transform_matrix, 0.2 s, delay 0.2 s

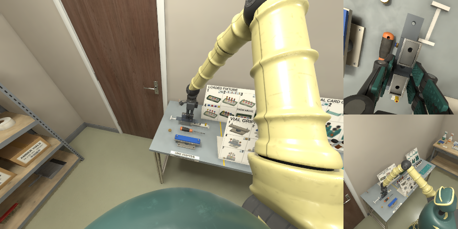R 729 -314 132, 1 -1 -100, 89 -45 2, 34. Camera 131 -21 749, 71 -18 -68, -24 -97 0
matrix: 0.454 0.891 0.014 0.729 0.891 -0.454 -0.010 -0.314 -0.002 0.017 -1.000 0.132; gripper: 0.034

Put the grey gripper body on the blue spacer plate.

matrix: 0.457 0.889 0.005 0.632 0.889 -0.457 -0.008 -0.282 -0.005 0.008 -1.000 0.154; gripper: 0.000
